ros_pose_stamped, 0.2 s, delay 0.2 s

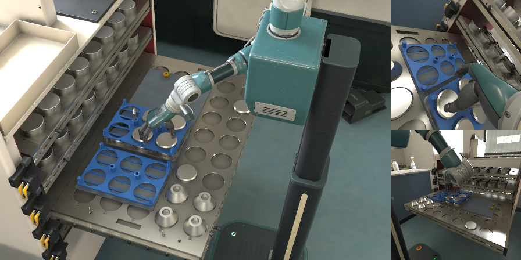R 424 -75 112, 2 0 -100, 85 52 2, 85, tips 15 -3 125, 23 97 125, 6 97 125, -10 40 66, -22 39 59. Base. Camera -23 999 1394, 19 -66 -73, -96 -29 1
pose: {position: {x: 0.4240, y: -0.0751, z: 0.1121}, orientation: {x: 0.490, y: 0.872, z: 0.006, w: 0.006}}
gripper: {position: 0.0846}
thumb: {thumb_x: 0.0150, thumb_y: -0.0029, thumb_z: 0.1246}
index: {index_x: 0.0235, index_y: 0.0967, index_z: 0.1254}
middle: {middle_x: 0.0063, middle_y: 0.0967, middle_z: 0.1253}
ring: {ring_x: -0.0096, ring_y: 0.0401, ring_z: 0.0658}
little: {little_x: -0.0217, little_y: 0.0388, little_z: 0.0592}
base: {forward: 0.0000, left: 0.0000, turn_left: 0.000}

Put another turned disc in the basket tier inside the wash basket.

pose: {position: {x: 0.3572, y: -0.0479, z: 0.0987}, orientation: {x: 0.346, y: 0.938, z: 0.008, w: 0.001}}
gripper: {position: 0.0850}
thumb: {thumb_x: 0.0150, thumb_y: -0.0030, thumb_z: 0.1245}
index: {index_x: 0.0234, index_y: 0.0968, index_z: 0.1253}
middle: {middle_x: 0.0062, middle_y: 0.0965, middle_z: 0.1252}
ring: {ring_x: -0.0096, ring_y: 0.0403, ring_z: 0.0652}
little: {little_x: -0.0215, little_y: 0.0388, little_z: 0.0592}
